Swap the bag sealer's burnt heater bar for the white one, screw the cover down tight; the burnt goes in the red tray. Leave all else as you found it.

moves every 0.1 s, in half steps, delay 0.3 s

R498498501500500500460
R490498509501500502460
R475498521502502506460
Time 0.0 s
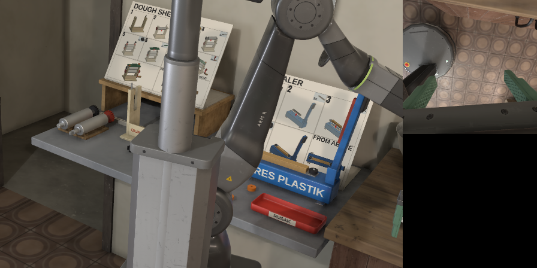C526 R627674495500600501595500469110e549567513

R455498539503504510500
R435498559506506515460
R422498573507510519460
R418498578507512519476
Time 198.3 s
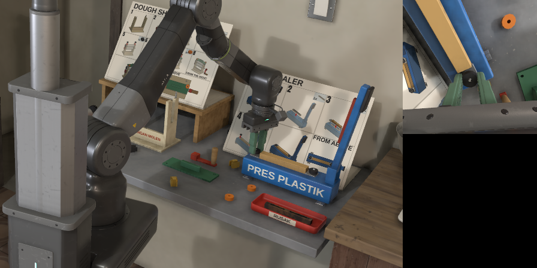C526 R564712664500600500417500445023e506594624

R503500497499494498500
R499500498499456498500
R499500498500418500500
R500498500500402500500
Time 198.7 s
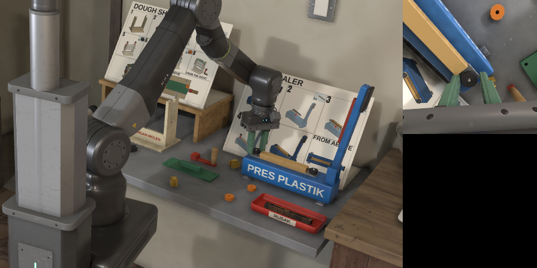C526 R563712664500600500409500458032e506594624

R498498501502398499500
R496498499502398499500
R498496499500406500481
R499496498500438500500
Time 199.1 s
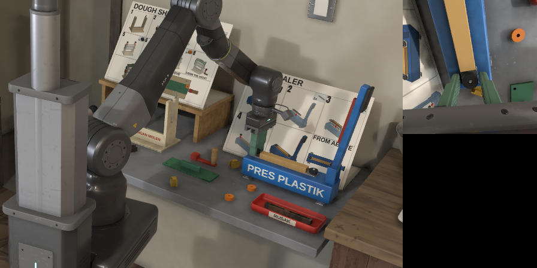C526 R564713665500600500457500410032e506594624

R498500499500474500500
R500500500
R500500500499506498500
R499500498500544500500
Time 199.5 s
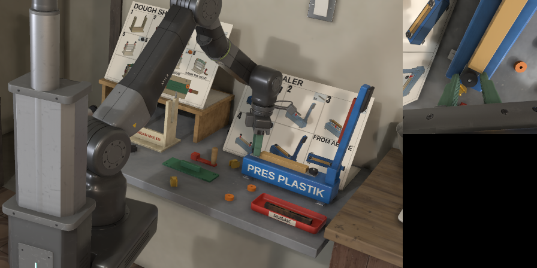C526 R564712664500600500503500400032e506594624

R499500498500582500500
R499500498499598498500
R499500498500602500500
R499500498500602500500
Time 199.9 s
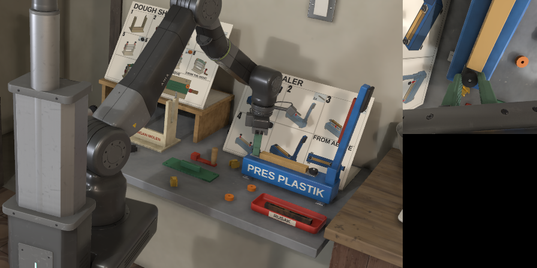C526 R564712665500600500473500404025e506594624

R499498496498596501514
R499498496498562501507
R499498496500526500500
R501498498499506498500
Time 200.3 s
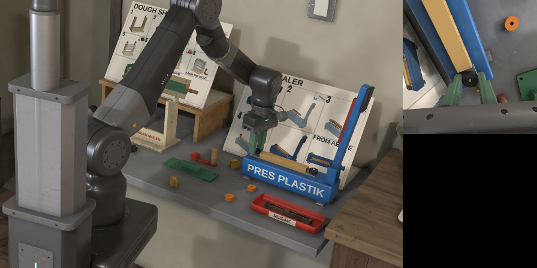C526 R564712665500600500419500441025e506594624

R504500499499494498500
R501500498500456500500
R499500498500418500500
R498498501500402500500
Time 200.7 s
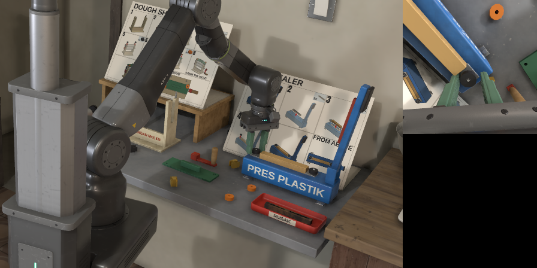C526 R563712664500600500410500457032e505594624

R496496501500398500500
R498498499500398500500
R497498497500406500481
R498498499500438500500
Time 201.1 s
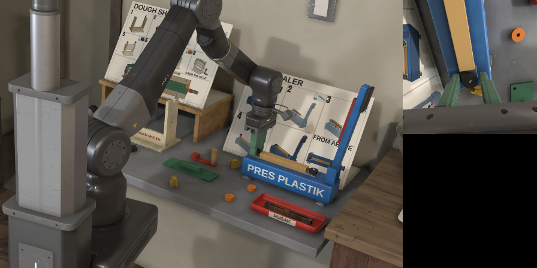C526 R564712664500600500449500414032e506594624

R498498499500474500500
hold
R500500500501506498500
R499500498499544498500
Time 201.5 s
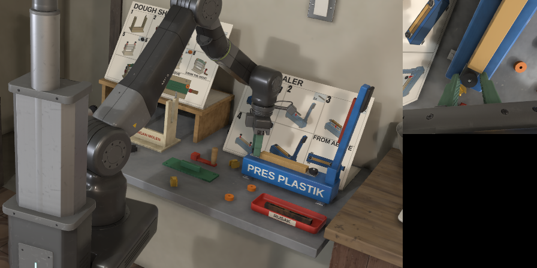C526 R564712664500600500503500400032e506594624

R499500498500582500500
R499500498500598500500
R499500498500602500500
R499500498500604500500
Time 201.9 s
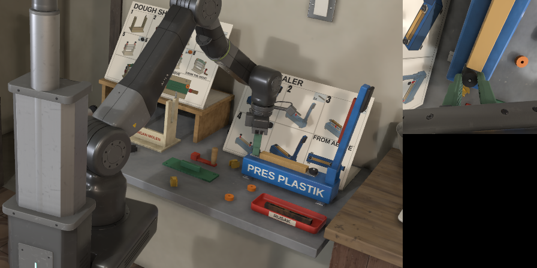C526 R564712665500600500482500402023e505594624

R499500496500596500514
R499500496500562500509
R499500496500526500500
R501498498499508498500
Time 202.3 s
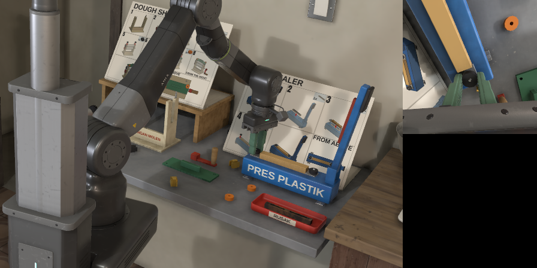C526 R564712665500600500414500448023e506594624

R501498498500494500500
R501500498500458500500
R499500498499420498500
R500498500499400498500
